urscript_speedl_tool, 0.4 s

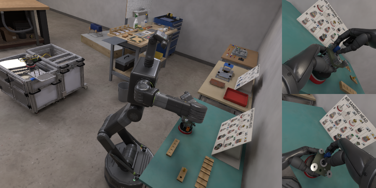R 537 890 1055, 3 100 5, 100 -3 -7, 12, tips 15 33 125, 24 60 126, 6 59 126, -10 40 64, -22 40 58. L 508 943 1063, -5 8 -100, -100 0 5, 58, tips 18 -15 128, 26 -90 128, 3 -87 131, -13 -118 118, -31 -109 99. Base. Camera 1840, 8 56 82, 99 -14 0

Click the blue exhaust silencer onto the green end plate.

speedl(in_tool([0.002, 0.000, -0.017, 0.00, 0.00, 0.00]), a=5) # right
rq_move(255) # right
set_thumb([0.000, -0.003, -0.001]) # right
set_index([0.000, 0.000, 0.000]) # right
set_middle([0.000, 0.000, 0.000]) # right
set_ring([0.000, 0.000, 0.000]) # right
set_little([0.000, 0.000, 0.000]) # right
speedl(in_tool([-0.001, -0.001, 0.000, 0.00, 0.00, 0.00]), a=5) # left
rq_move(140) # left
set_thumb([0.000, 0.000, 0.000]) # left
set_index([0.000, 0.000, 0.000]) # left
set_middle([0.000, 0.000, 0.000]) # left
set_ring([0.000, 0.000, 0.000]) # left
set_little([0.000, 0.000, 0.000]) # left
set_base([0.000, 0.000, 0.000])
